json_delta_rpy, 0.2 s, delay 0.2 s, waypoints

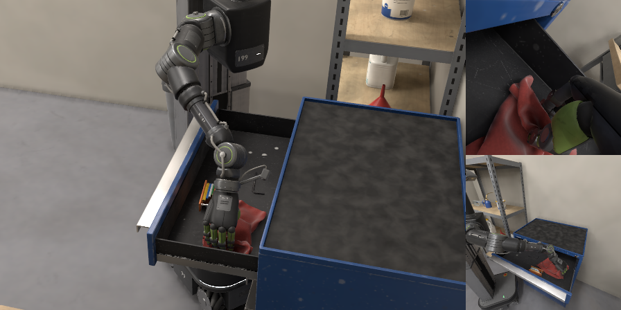R 626 -387 854, 0 0 -100, 75 -66 0, 20, tips 16 30 113, 25 67 113, 7 66 114, -11 66 111, -28 68 99. Camera 1634 -1031 1976, -68 44 -58, 53 85 2

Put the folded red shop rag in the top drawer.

{"arm": {"position": {"x": -1.1, "y": 0.4, "z": -2.1}, "rotation": {"roll": 0.0, "pitch": 0.2, "yaw": 0.0}, "grip": 0.15, "thumb": {"thumb_x": 0.0, "thumb_y": 5.0, "thumb_z": 0.0}, "index": {"index_x": 0.1, "index_y": -1.2, "index_z": -0.4}, "middle": {"middle_x": 0.0, "middle_y": -5.0, "middle_z": 0.0}, "ring": {"ring_x": 0.0, "ring_y": -5.0, "ring_z": 0.0}, "little": {"little_x": 0.0, "little_y": 4.0, "little_z": 0.0}}}
